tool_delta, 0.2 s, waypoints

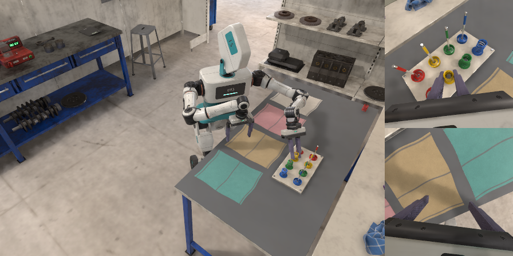R 253 1131 1150, 0 100 0, -97 0 -26, 128. L 572 1172 1022, 14 82 -56, -97 0 -25, 28. Base. Camera 2052, -2 67 74, 100 2 0

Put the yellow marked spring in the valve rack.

L500500500500500500520 B500500500
